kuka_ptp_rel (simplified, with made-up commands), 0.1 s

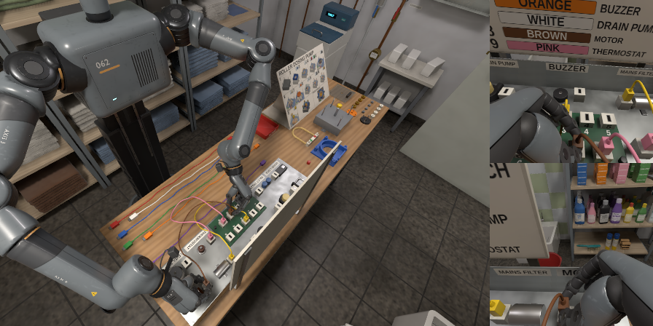R joints 50 60 -82 66 -58 16 -163, 654 -220 70, 2 60 -80, 96 -24 -16, 3, tips 16 32 123, 25 59 125, 6 45 63, -14 43 56. L joints 69 49 -96 97 -153 35 -45, 544 23 59, 6 -61 -79, -94 -31 17, 1, tips 13 -33 123, 24 -57 125, 6 -45 63, -14 -43 57. Torso joints 797. Base. Camera 791 -278 858, -36 49 -79, 75 66 8

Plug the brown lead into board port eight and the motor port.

R: PTP_REL {A1 0.23, A2 -0.12, A3 -0.52, A4 -0.10, A5 -0.35, A6 -0.47, A7 0.95}
R: GRIP(0.0)
L: GRIP(0.4)
